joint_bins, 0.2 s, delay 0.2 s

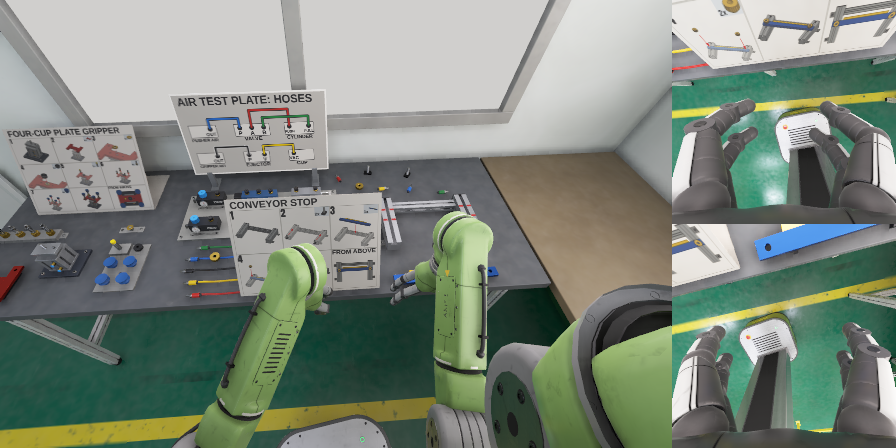R joints 19 -39 65 92 110 160 -160, 358 -287 167, 2 1 -100, -32 -95 -2, 126, tips 18 -74 147, 18 74 147, -18 74 147, -18 -74 147. L joints -38 -30 65 84 116 139 -126, 402 4 185, 25 3 -97, -26 -96 -10, 72, tips 18 48 147, 18 -40 147, -18 -40 147, -18 40 147. Torso joints 807. Base. Camera 106 -16 828, 61 -13 -78, -20 -98 0

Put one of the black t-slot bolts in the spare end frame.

128 128 128 128 128 128 128 255 128 128 128 128 128 128 128 128 128 128 128 128 118 132 118 137 128 111 148 81 128 122 128 128 133 128 128 133 128 128 123 128 128 128 128 128
